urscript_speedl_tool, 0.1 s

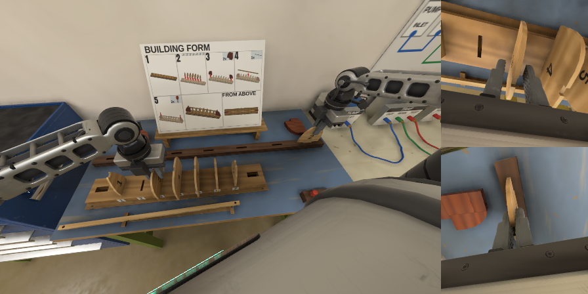R 381 421 418, 0 100 0, 12 0 -99, 6. L -207 418 221, 0 100 0, 99 0 10, 28. Base. Head -25 52. Camera 504, 0 78 62, 100 0 0

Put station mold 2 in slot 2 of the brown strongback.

speedl(in_tool([-0.009, 0.000, -0.060, 0.00, 0.00, 0.00]), a=5) # right
rq_move(255) # right
speedl(in_tool([0.001, -0.001, -0.067, 0.00, 0.00, 0.00]), a=5) # left
rq_move(191) # left
set_base([0.000, 0.000, 0.00])
set_head([0.00, 0.00])
